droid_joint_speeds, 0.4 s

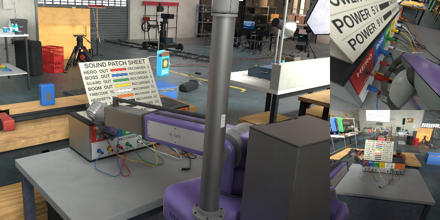R joints -17 86 200 -38 -71 119, 820 114 129, 46 14 -88, 12 -99 -10, 0, tips 18 35 104, 19 60 104, 7 33 71, -8 29 64, -17 31 57. Torso joints 654. Base. Camera -695 729 751, 81 -51 -28, -52 -85 4

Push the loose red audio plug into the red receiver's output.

[0.00, 0.00, 0.020, 0.00, 0.00, -0.01, 1.00, 0.000, 0.000, 0.000, 0.000, 0.000, 0.000, 0.000, 0.000, 0.000, 0.000, 0.000, 0.000, 0.000, 0.000, 0.000, 0.000, 0.000, 0.000, 0.000]
